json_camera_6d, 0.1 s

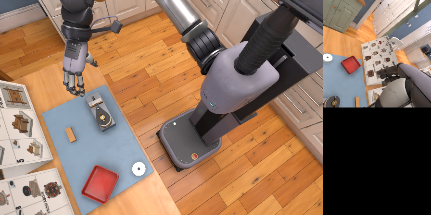R -207 -82 510, -6 38 92, -29 88 -38, 81, tips 13 -10 103, 18 89 104, 3 90 105, -11 90 102. Base. Camera 1640, 6 -38 -92
{"arm": {"position": [-0.207, -0.082, 0.510], "rotation": [0.956, 0.288, -0.057, -0.288, 0.879, -0.380], "gripper": 0.081, "thumb": [0.013, -0.010, 0.103], "index": [0.018, 0.089, 0.104], "middle": [0.003, 0.090, 0.105], "ring": [-0.011, 0.090, 0.102]}, "base": [0.000, 0.000, 0.000]}

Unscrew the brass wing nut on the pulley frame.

{"arm": {"position": [-0.209, -0.069, 0.541], "rotation": [0.956, 0.288, -0.057, -0.288, 0.879, -0.381], "gripper": 0.081, "thumb": [0.013, -0.010, 0.103], "index": [0.018, 0.089, 0.104], "middle": [0.003, 0.089, 0.105], "ring": [-0.011, 0.090, 0.102]}, "base": [0.000, 0.000, 0.000]}
